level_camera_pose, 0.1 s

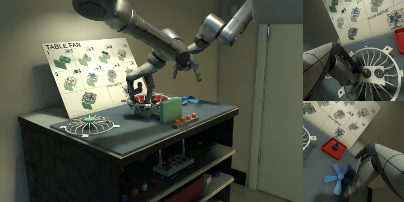R 137 234 1297, 0 100 0, -73 0 68, 73, tips 9 -10 133, 16 112 134, 7 47 80, -11 44 71. L -45 280 1096, 1 100 1, 98 -1 -18, 12, tips 15 -30 133, 17 -68 135, 7 -48 69, -11 -45 61. Camera 346, 0 25 97, 100 2 0
R534558574500600500427500568073t500500500i500500500m500500500r500500500 L489570524501600501598499482012t500500500i500500500m500500500r500500500

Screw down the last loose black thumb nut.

R534558574500600500427500568074t500499499 L489571524499600500596501527011t500499500m500499499r500499500
